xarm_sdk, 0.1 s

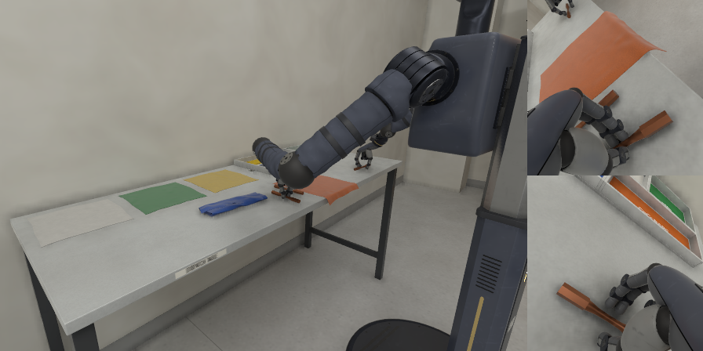R 594 -415 815, 0 0 -100, 100 6 0, 29, tips 15 25 124, 24 68 125, 6 69 125, -10 40 66, -22 39 59. L 515 199 816, 0 0 -100, -9 100 0, 4, tips 15 -37 125, 23 -56 126, 7 -56 126, -10 -42 56, -22 -42 51. Base. Camera -277 908 1211, 76 -58 -29, -61 -80 0
right.set_servo_cartesian([594.4, -414.6, 814.7, 180.0, -0.2, 93.2])
right.set_gripper_position(252)
right.move_thumb(14.9, 24.8, 124.3)
right.move_index(23.8, 67.9, 125.2)
right.move_middle(6.3, 68.6, 125.2)
right.move_ring(-9.8, 40.0, 66.3)
right.move_little(-21.6, 39.0, 59.2)
left.set_servo_cartesian([515.3, 198.8, 816.4, 179.9, 0.0, -174.8])
left.set_gripper_position(33)
left.move_thumb(15.2, -37.2, 124.7)
left.move_index(23.3, -56.0, 125.6)
left.move_middle(6.6, -55.7, 126.1)
left.move_ring(-9.9, -42.0, 56.3)
left.move_little(-21.7, -41.8, 51.3)
base.move(0.0, 0.0, 0.0)

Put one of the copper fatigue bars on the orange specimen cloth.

right.set_servo_cartesian([594.5, -414.8, 814.4, 180.0, -0.2, 93.2])
right.set_gripper_position(203)
right.move_thumb(14.9, 29.8, 124.3)
right.move_index(23.8, 64.0, 125.2)
right.move_middle(6.3, 64.6, 125.2)
right.move_ring(-9.9, 40.0, 66.5)
right.move_little(-21.4, 39.0, 59.1)
left.set_servo_cartesian([515.4, 198.7, 816.1, 179.9, -0.1, -174.7])
left.set_gripper_position(0)
left.move_thumb(17.3, -56.6, 117.6)
left.move_index(22.0, -48.4, 122.9)
left.move_middle(5.5, -45.9, 121.7)
left.move_ring(-10.4, -41.5, 56.7)
left.move_little(-21.1, -41.0, 51.9)
